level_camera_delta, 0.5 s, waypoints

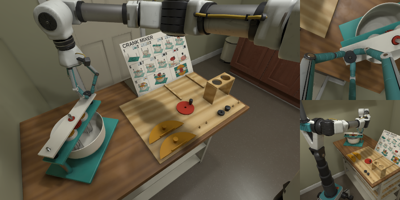R -282 423 487, 0 100 0, -88 0 -48, 25, tips 0 -19 198, 19 5 199, -10 15 198. Base. Camera 616, -3 70 72, 100 5 0

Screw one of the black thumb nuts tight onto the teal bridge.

R501499500500482500485t500519493i469498490m508470491 B500500500
